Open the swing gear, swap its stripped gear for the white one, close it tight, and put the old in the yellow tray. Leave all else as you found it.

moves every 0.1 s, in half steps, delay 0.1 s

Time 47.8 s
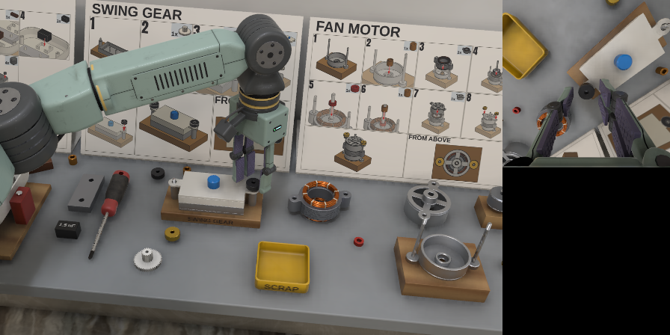C538 R507648435500600500431500572040e425603402

R498504501
hold
R500500500502500499475
hold
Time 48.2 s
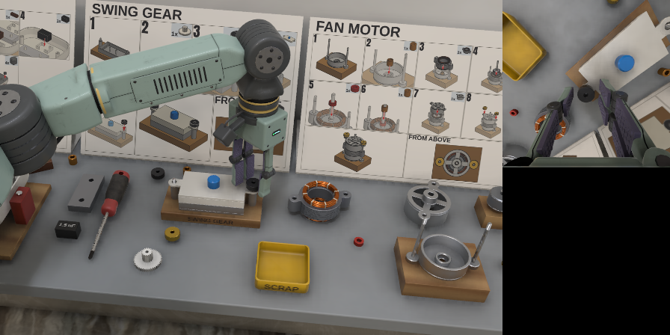C538 R507649435500600500431500572040e424604402

hold
hold
hold
hold
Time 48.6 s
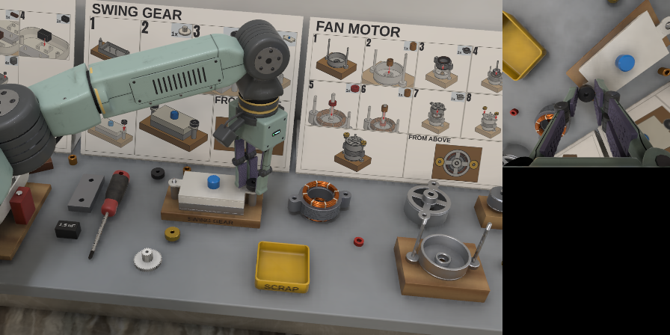C538 R507649435500600500431500572024e424604403

hold
hold
hold
hold
R500500500500450500500
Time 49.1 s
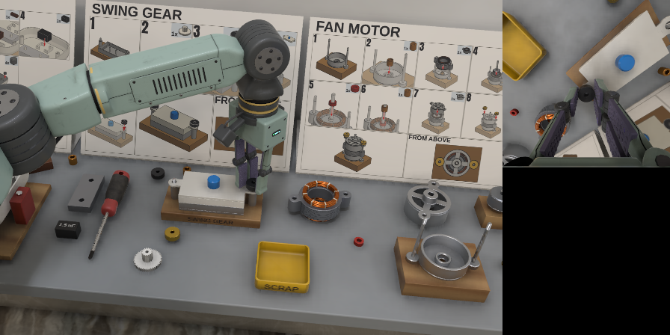C538 R507649435500600500431500572024e424604403

R500500500500400500500
R500500500500378500500e500504500
R500500500500376500500
R500500500500376500500
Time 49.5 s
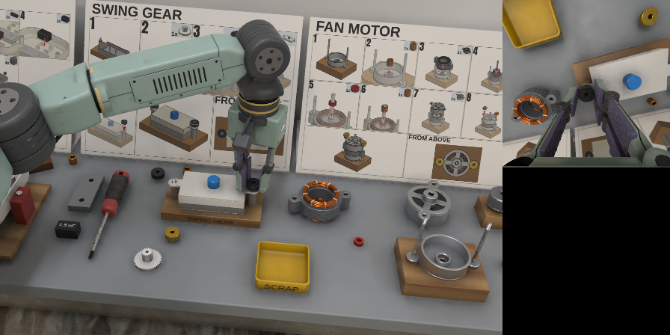C538 R507649435500600501403500524024e424604402

R500500500500374500500
R500500500499374498500
R500500500499376498500
R500500500499378498500
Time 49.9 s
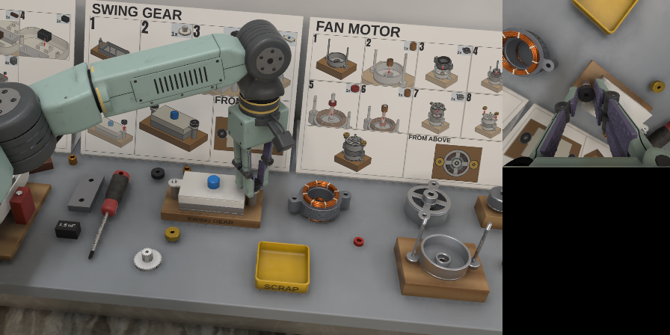C538 R507649436500600500421500438024e424603402

R500500500500378500500
R500500500500378500500
R500500500500378500500
R500500500500376500500
